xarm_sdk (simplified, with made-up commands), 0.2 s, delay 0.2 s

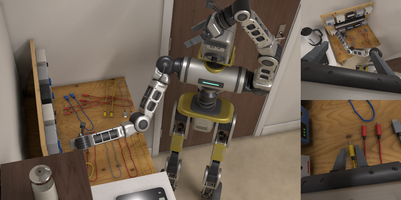R 338 -575 18, -56 -32 -76, -50 87 -1, 24. L 273 -103 735, 4 -75 -67, -99 6 -12, 110. Base. Camera 1516 1 1646, -69 -14 -71, -24 97 5
right.set_servo_cartesian([338.5, -575.0, 17.9, -179.6, -40.1, -150.5])
right.set_gripper_position(183)
left.set_servo_cartesian([273.1, -103.5, 735.0, -169.6, -47.4, -101.1])
left.set_gripper_position(850)
base.move(0.0, 0.0, 0.0)

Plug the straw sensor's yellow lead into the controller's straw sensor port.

right.set_servo_cartesian([338.6, -574.8, 18.1, -179.6, -40.1, -150.4])
right.set_gripper_position(0)
